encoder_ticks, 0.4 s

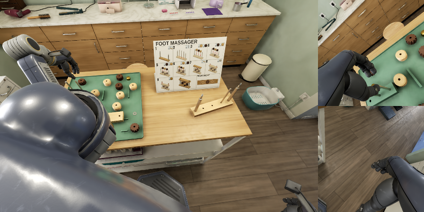R joints 35 -10 0 135 0 -100 0, 276 -328 939, -17 12 -98, 80 -56 -21, 96, tips 15 -12 123, 21 106 124, 4 106 125, -13 107 122, -28 104 102. L joints 88 48 -16 85 33 -97 -21, 269 676 1056, 0 0 -100, -79 -62 0, 24, tips 15 -27 125, 24 -66 125, 7 -66 125, -10 -40 66, -21 -39 59. Torso joints 647. Base. Head 33 56. Camera 91 41 1497, 47 31 -83, 55 -83 0
2450,1930,2046,3589,2048,908,2049,96,15,-12,123,21,106,124,4,106,125,-13,107,122,-28,104,102,3055,2598,1862,3012,2423,944,1806,24,15,-27,125,24,-66,125,7,-66,125,-10,-40,66,-21,-39,59,647,0,0,2048,2429,2680

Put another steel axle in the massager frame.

2451,1931,2047,3588,2049,909,2048,96,15,-12,123,21,106,124,4,106,125,-13,107,122,-28,104,102,3096,2643,1890,2857,2434,1017,1701,24,15,-27,125,24,-66,125,7,-67,125,-10,-41,66,-21,-39,59,647,0,0,2048,2428,2680
